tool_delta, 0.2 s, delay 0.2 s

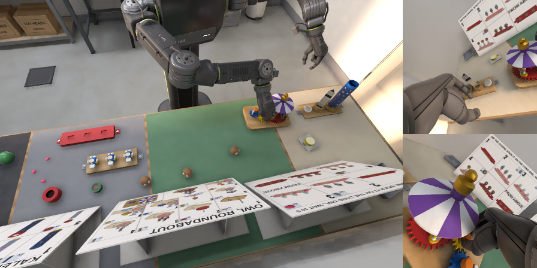R 287 672 483, 4 100 2, 37 0 -93, 7, tips 13 28 104, 20 48 105, 5 48 105, -9 35 47, -18 35 43. L 469 555 663, 0 100 0, -59 0 80, 13, tips 13 -21 104, 13 -57 105, 6 -36 62, -8 -33 56, -18 -32 50. Base. Camera 726, 2 87 50, 100 -3 0

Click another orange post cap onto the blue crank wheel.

R500501505500500500493t501516494i498492496m500493496r500501499l500500500 L500500500500500500501t500500500i500500500m499500500r500500499l500500500 B500500500
